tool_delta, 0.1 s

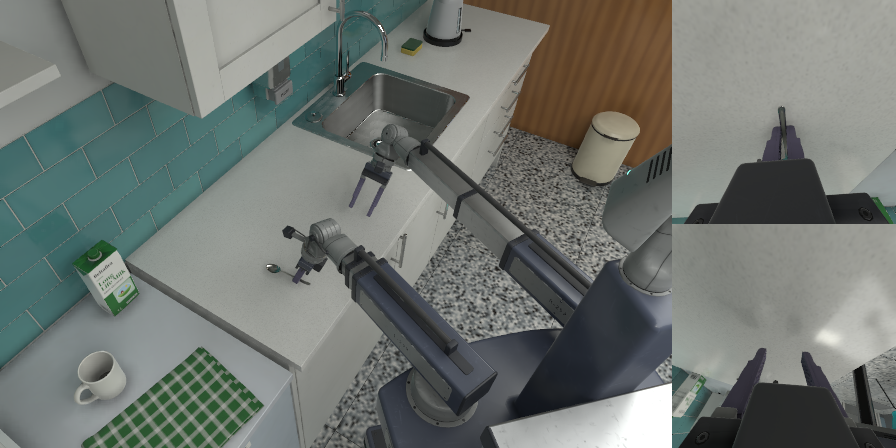R 76 1079 1049, -39 81 -44, 88 20 -43, 49. L -105 1109 812, -33 93 14, -41 -1 -91, 7. Camera 1123, 0 74 67, 100 0 0

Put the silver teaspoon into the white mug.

R500500500 L491510494490490490493
